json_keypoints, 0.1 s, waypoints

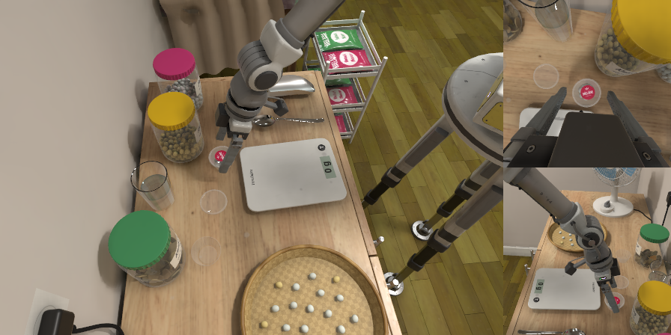R 476 489 49, 23 25 -94, 73 -68 0, 80. Camera 160 756 629, 35 -40 -85, -77 -64 -1
{"arm": {"points": [447.7, 458.8, 162.2, 439.0, 523.0, 49.4, 512.0, 454.6, 49.3]}}

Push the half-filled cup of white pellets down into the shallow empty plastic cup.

{"arm": {"points": [447.7, 458.7, 150.3, 439.2, 522.9, 37.6, 512.2, 454.6, 37.5]}}
